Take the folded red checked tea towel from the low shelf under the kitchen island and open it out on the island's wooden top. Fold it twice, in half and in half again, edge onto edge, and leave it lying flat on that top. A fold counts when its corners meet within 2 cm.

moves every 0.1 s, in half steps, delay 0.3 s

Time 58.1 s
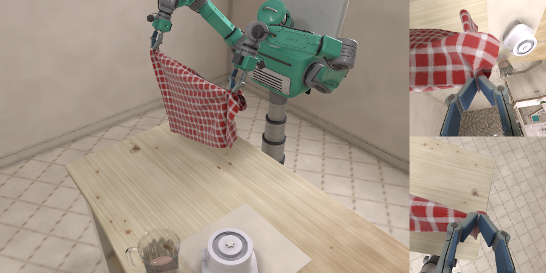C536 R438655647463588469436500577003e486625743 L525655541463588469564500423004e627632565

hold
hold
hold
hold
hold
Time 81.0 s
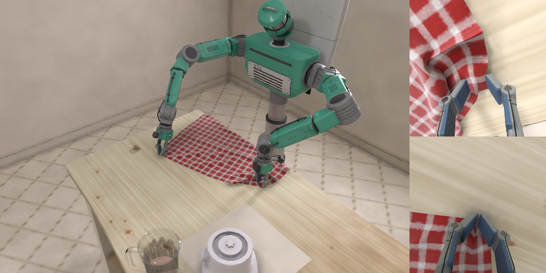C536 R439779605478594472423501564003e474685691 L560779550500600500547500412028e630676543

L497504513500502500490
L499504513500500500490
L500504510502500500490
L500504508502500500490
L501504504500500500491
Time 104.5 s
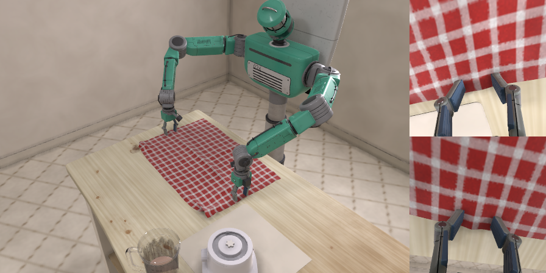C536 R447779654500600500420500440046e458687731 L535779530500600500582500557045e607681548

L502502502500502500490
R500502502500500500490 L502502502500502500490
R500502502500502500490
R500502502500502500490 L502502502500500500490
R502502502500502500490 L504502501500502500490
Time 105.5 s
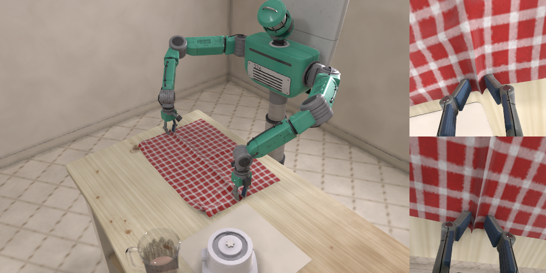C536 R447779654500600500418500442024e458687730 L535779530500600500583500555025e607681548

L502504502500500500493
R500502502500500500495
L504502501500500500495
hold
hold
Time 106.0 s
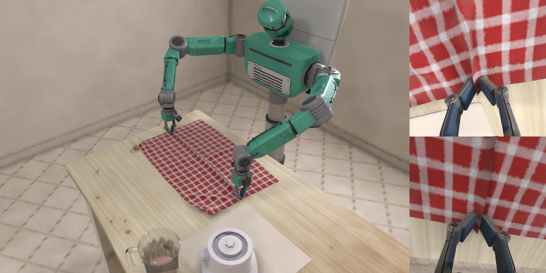C536 R447779654500600499418500443005e458687730 L535779530499600500584500555005e607681548

R496466499502498500500 L505466505500498498500e508492498
R487432495502496500500 L510432508500494498500e518468498
R483408489500496500500 L508408511500492500500
R484408491500496500500 L510408510500492500500
R480408490500496500500e505470493 L506408507500494500500
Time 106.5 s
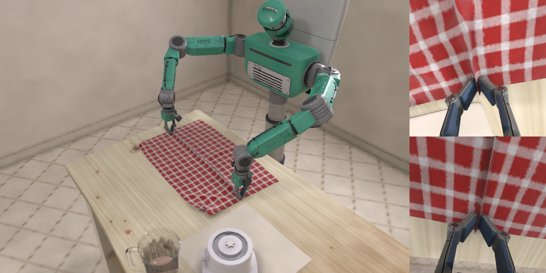C536 R446778654500600500418500443003e458687731 L536778530500600500583500555003e608681548

R477412486500496500500e506472489 L503412504502494500500
R474416485500496500500e507474484 L501416504
R476416483500496500500e508476478 L500416502500496500500
R474418483 L495416497498496500500
R470418482498498502500 L488416490
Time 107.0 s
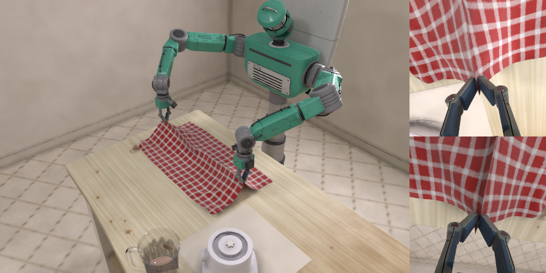C536 R441755651500600500420500440003e459677731 L537755531499600500580501560003e614667548

R467420480497498505500 L478418484498498502500e482484512
R467420478497496505500 L471420477497496505500e476490511
R464420475495498505500 L463422471495498505500
R462420473495498507500 L456422466493498506500
R460424474494498509500 L453424463493498508500
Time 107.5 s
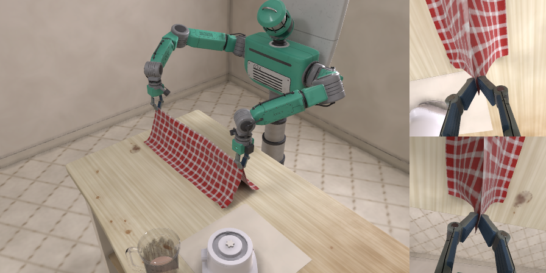C536 R433735646499600499422498438003e461669727 L534735530498600499578502562003e616659551

R462430473493498508500e516492452 L453428463493498508500
R476452484e511502463 L470452476495500505500
R493482495498500502500
L500496502
hold
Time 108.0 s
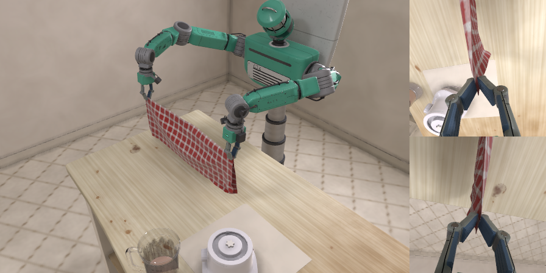C536 R423715638494600494423491436003e465663719 L523715520493600495577508564003e606656555

hold
R501498504
R499498504
R499498504
R501498504
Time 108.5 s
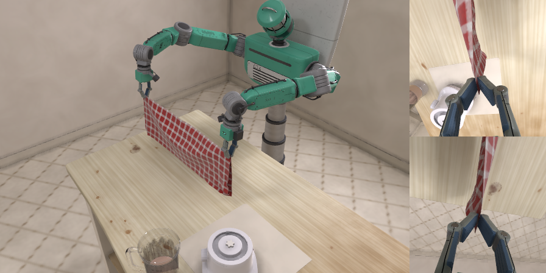C536 R422713638493599493423490436003e465663718 L521713519492599494577510563003e605656556

hold
hold
hold
hold
hold
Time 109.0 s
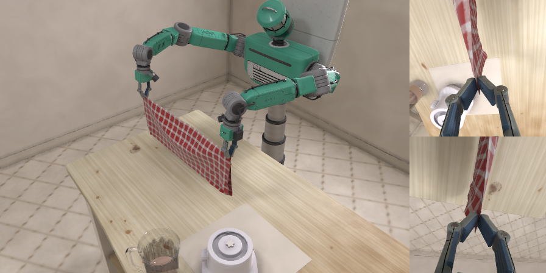C536 R421714638493600493423490436003e465664717 L521714519492600494577510563003e605656556

hold
hold
hold
hold
hold
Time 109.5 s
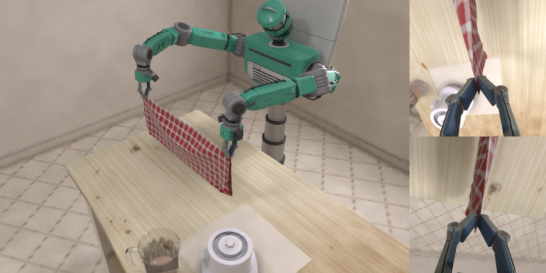C536 R421714638493600493423490436003e465664718 L521714519492600494577510563003e605656556

hold
hold
hold
hold
hold
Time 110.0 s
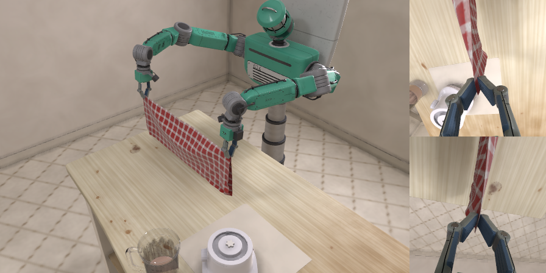C536 R421714638493599493423490436003e465664718 L521714519492600494577510563003e604656556

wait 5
R500526502498500502500 L500526500498500502500
R498552498497500505500 L495554497497500505500
R495566495497500507500 L490566492495500505500
R490558490494500509500 L485558489491500508500e490536490
R480554484488500513500 L476554483489500515500
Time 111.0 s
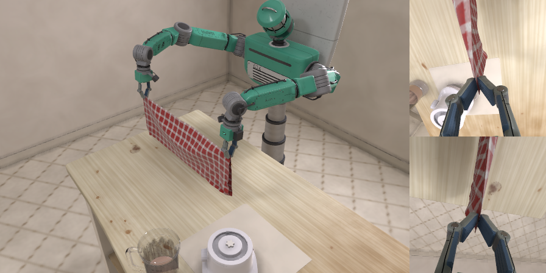C536 R421715638492599493423489437003e465664718 L521715519492599493577511563003e605656556

R466550476485500517500 L468552472486500519500
R458550466484500520500e497544476 L458548464484500522500
R453544459482500522500e498548472 L453544461482500522500
R458534466484500520500e501536475 L458532466483500518500
R470516476487500515500e502526479 L471516477487500515500
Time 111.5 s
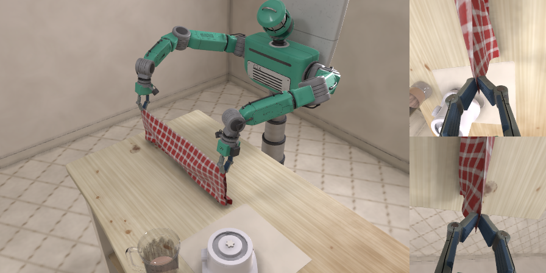C536 R416731634483598486425478438003e463670718 L515731514483598486575522562003e603664553

R488488492493500508500e503510485 L491488494493500508500
R505462505500500500500 L507460505500500500500
R515436513505500495500 L515436511505500495500
R520426516507500492500 L520424516507500492500
R522428518506500491500 L522430518506500491500
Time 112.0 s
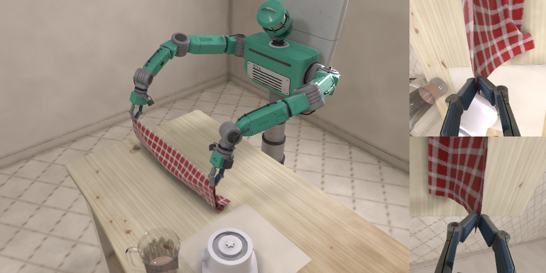C536 R407739626471593476429462441003e463677715 L506739507470592476571538559003e600669553

R523440520508500490500 L523440520508500490500
R525450521508500490500 L525448521508500490500
R527452523508500490500 L527452523508500490500
R532456526510500490500 L532456526508500488500
R532460528510500490500e504492497 L532460528508500488500e499492504
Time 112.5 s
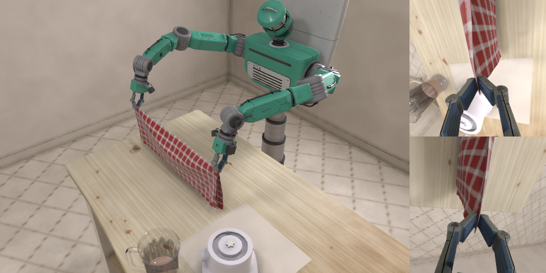C536 R411723629476595481427470439003e464668716 L510723510476595481573531561003e602661555

R523476520 L523474520507500492500
R508490511
L502498502
R500498500500500498500
R502498502
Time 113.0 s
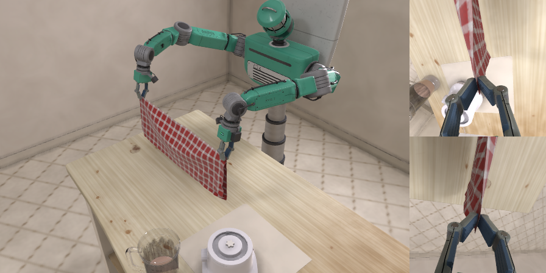C536 R418713635484598487425479438003e465663719 L517713516484598487576521562003e605656556

hold
hold
hold
R503496504
hold
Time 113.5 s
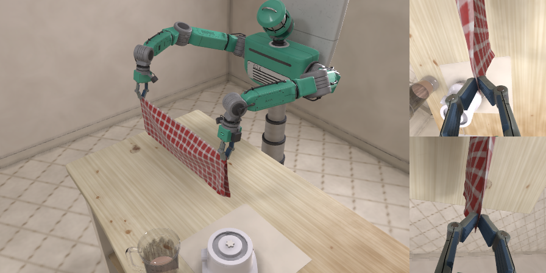C536 R418713635485598487424480438003e465664718 L517714516485598488576520562003e605657556

R505496503
hold
R502496502
hold
hold
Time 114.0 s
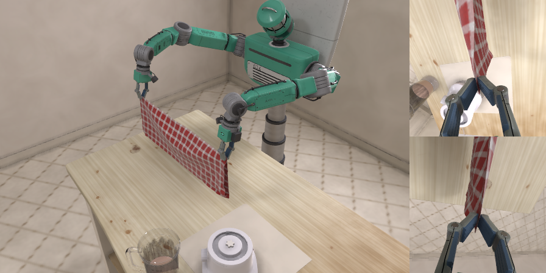C536 R418713635485598487424480438003e465663719 L517713515485598488576520562003e605657556

hold
hold
hold
hold
hold
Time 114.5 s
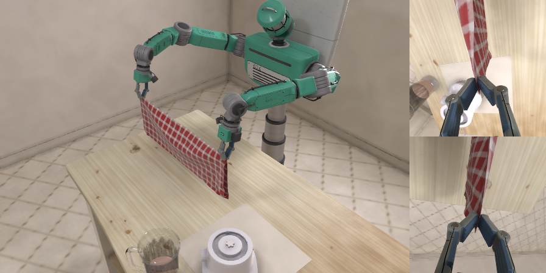C536 R418713635485598487424480438003e465663718 L517713515485598488576520562003e605657556

hold
hold
hold
hold
hold
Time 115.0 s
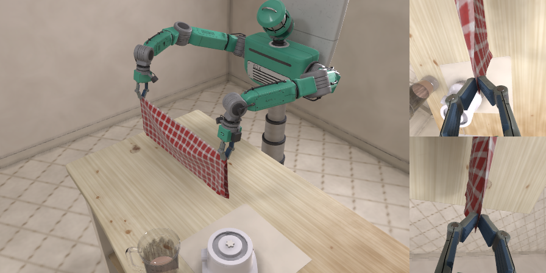C536 R418713635485598487424480438003e465663718 L517713515485598488576520562003e605657556

hold
hold
hold
hold
R517512515504500497500 L517512515502500498500
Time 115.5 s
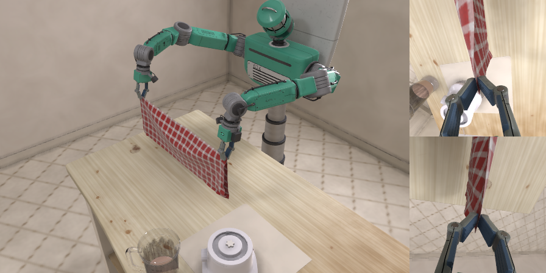C536 R418713635485598487424480438003e465663718 L517713515485598488576520562003e605657556

R532528528507500494500 L532528528505500495500
R542536536507500492500 L542536536507498492500
R545536540506500491500 L545536538507500492500
R547538541506500491500 L547538539506500491500
R550538543508500490500e490516529 L550538543506500491500e528510486
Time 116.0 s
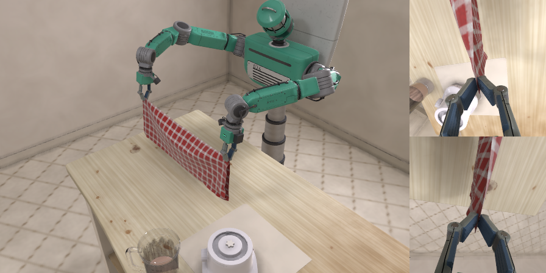C536 R422717638487599490424483437003e464663721 L521718519487599490576517563003e608656555

R553538546508500490500e490516531 L554536546509500492500
R557538549508500490500e491516535 L559538549509500492500
R560540551507500492500 L561540549507500492500
R560544551505500493500 L559544549507500492500
R557550549 L557548549505500493500
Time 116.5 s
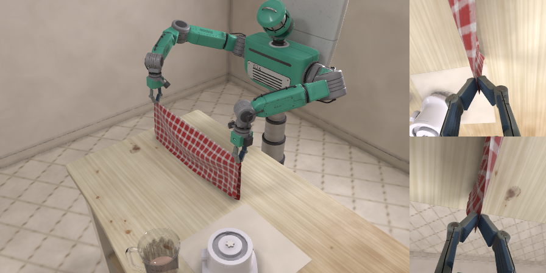C536 R434728648494600496423493436003e462665731 L533728529494600495577508564003e617656551

R557554549503500495500e493522536 L559554549505500495500
R560556551e493524536 L562558551505500495500
R562560551e494526532 L562560551505500495500
R560562551502500498500e496524529 L560560551505500495500
R557562549e496528527 L557562549505500495500
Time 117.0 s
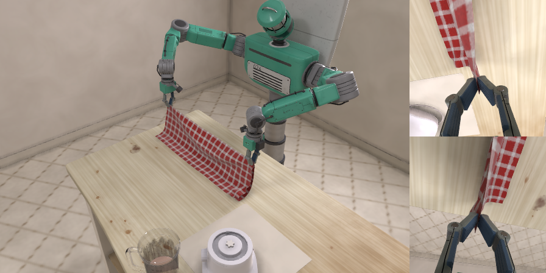C536 R449741661498600499423498436003e460668743 L548741541499600500577501564003e628657549

R553558546 L554558546503500495500
R552558542 L552558544503500495500
R547552539 L547552539503500495500e507522492
R542548536 L542548536505500495500e504526491
R538544533 L539542531505500495500e501522494
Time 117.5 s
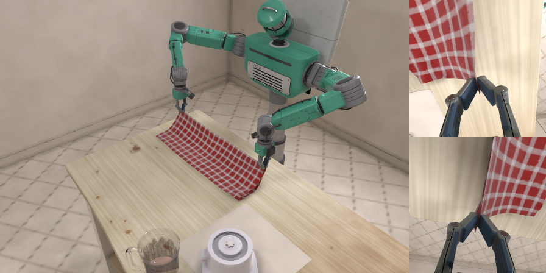C536 R464757673499600500423499436003e459674752 L563758553503600503577495564003e634661546

R535540532 L537540529505500495500e497520495
R535538530 L532538528503500495500e497518495
R532536528 L532536528503500495500e491518496
R529534523 L530534524503500495500e491518496
R524530519 L525528521503500495500e493518495
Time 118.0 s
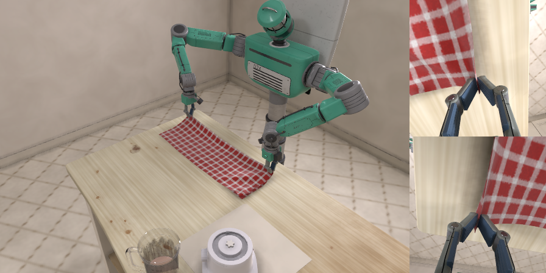C536 R474770681499600500423499436003e459679757 L573770562508599507577490563003e636666545

R515518513 L515518513504500497500e491512498
Le496504499
L502498502
hold
hold
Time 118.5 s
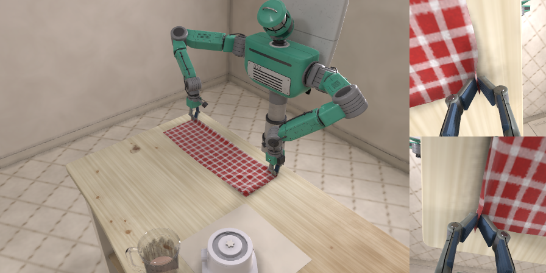C536 R479777685499600500423499436003e459683758 L578778566511599509576485563003e635670544

hold
hold
R502498500
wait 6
R503498504500498500516 L505500503500498500517
R505500505500498500529 L508500507500498500529
R510500508500498500500 L510500510500498500500
R515498513500498500529 L515500513500498500530
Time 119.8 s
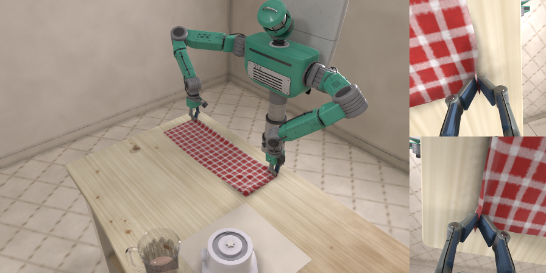C536 R479777685499600500423500436003e459683758 L578777566511599510576485563003e636670544

R523496520500498500500 L520496516
R530496524 L530498524
R542496534 L542496534e522502499
R545488538500500500506 L547488537500500498506e529500500
R530456524 L530456524e534484505
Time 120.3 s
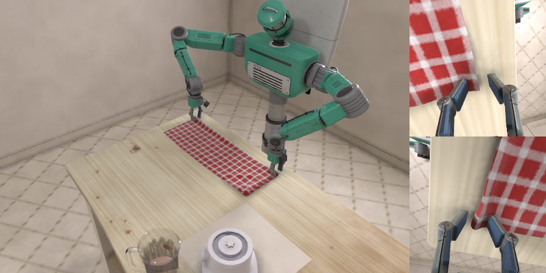C536 R482778688500600500424500435035e459684759 L581778569511599510575486564035e637669544

R503420504500500500508 L503420504500500500508e535466511
R485402485 L483402487e531460514
R475406479502500500505 L477406478500500500506e519462514
R466424474 L470424472e506468511
R457440470500500500506 L462440463498500502505e493478508
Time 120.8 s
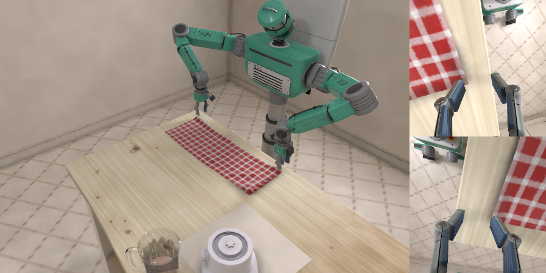C536 R489769694499600500424499435049e461680766 L588770574511599509575486564049e646666545

R446452466 L454450454496500503500e484486503
R437456462500500500505 L448456445495500505505
R427462456500502500500e495490466 L442462437493502508500
R420470449500502500504e493494457 L436470429492502510504
R411478445500502500500e491496449 L431478422490502512500
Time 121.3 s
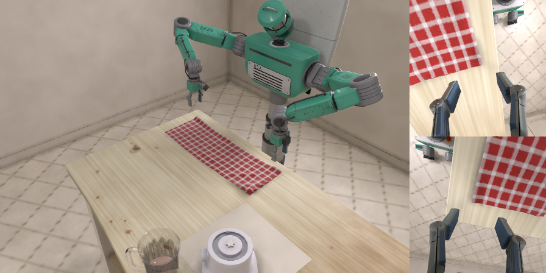C536 R479751687500600500424500435060e462672766 L580752566509599508575488565060e649659547

R411486445e492496442 L430486421490502512500
R442490465e494502460 L454490446
R479496488 L484496481496500503500
hold
hold
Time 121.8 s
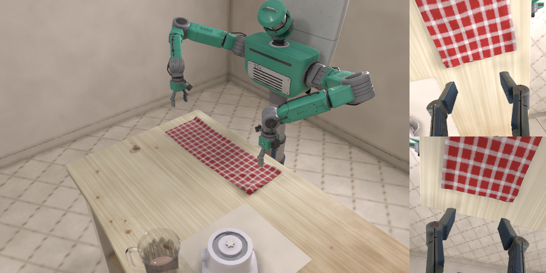C536 R458745673501600501423501436069e461670756 L562745547501600502577498564069e640657548

hold
hold
L498498500
hold
L500498502
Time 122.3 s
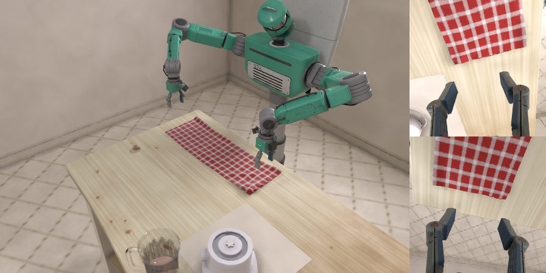C536 R455745672500600500423500436069e460670754 L560745545500600500577500564069e639657547

hold
hold
hold
R510498467500522500500 L513496542500480500500
R521498432500542500497 L521498583500458500497
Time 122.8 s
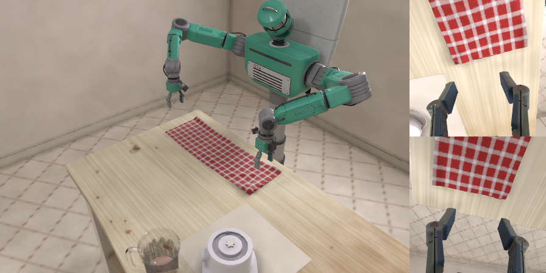C536 R455745672500600500423500436069e460670754 L560745545500600500577500564069e638657547

R529500412500552502500 L524500603498448500500
R531502414500552502496e503496405 L519504600500448500496e484474511
R533504415498550500500e508502409 L513504601500448500500e472476512
R536506417498550500500e512504412 L506504599502448500500e458476515
R540506416498550500500e516502409 L496506599502448500500e443472520
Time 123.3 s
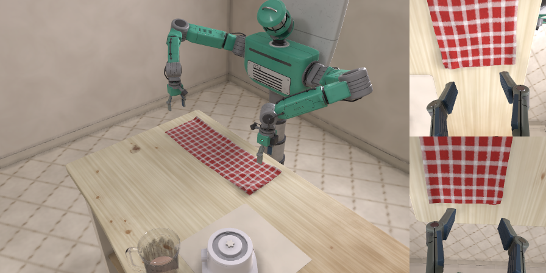C536 R458745661500600501410500456069e460668742 L563745558500600500560500580069e639653549

R542508418498550500500e520504410 L489506596502450500500e432474524
R545510421498548500500e525506413 L480508592502450500500e422476528
R547510423498548500500e529508414 L473510587500450502500e415480534
R552510424498548500500e533510413 L462510583500450502500e408484538
R556512425498548500500e537514415 L456512581502452500500e405490542
